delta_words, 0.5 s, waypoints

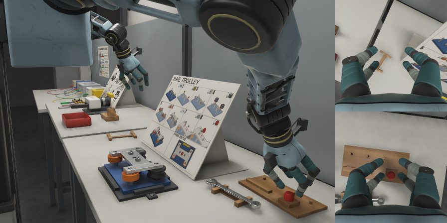R 292 296 649, 42 86 27, 55 0 -84, 31, tips 19 -23 131, 19 24 131, -19 23 131, -19 -24 131. L -126 128 1227, 30 88 36, 77 0 -64, 56, tips 19 36 131, 19 -36 131, -19 -36 131, -19 36 131. Base. Camera 353, 0 19 98, 100 0 0

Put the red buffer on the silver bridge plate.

R left 1 down 14 away 1 close 2t500502500i500497500m500497500r500502500 Lt500500500i500500500m500500500r500500500 B500500500
